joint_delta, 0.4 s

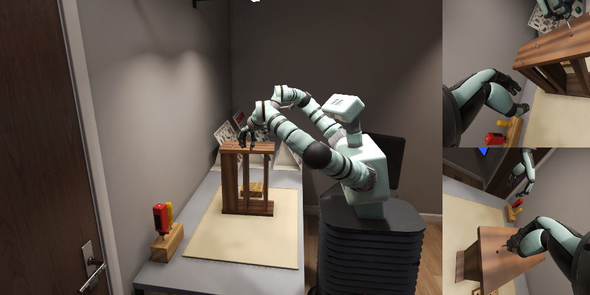R joints 138 63 -83 100 137 -80 50, 460 -35 415, 0 0 -100, 71 70 0, 0, tips 13 34 104, 20 40 105, 6 43 105. L joints 126 75 -78 94 136 -82 35, 528 161 407, 4 -4 -100, -76 64 -6, 30, tips 13 -18 104, 18 -60 106, 3 -61 105. Torso joints 190. Base. Camera 362 1444 821, 20 -93 -31, -98 -20 -4

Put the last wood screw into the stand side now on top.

R489505500520481518505500t500502499i499500500m500499500 L500501500501500500500499t500500500i500499500 B500500500
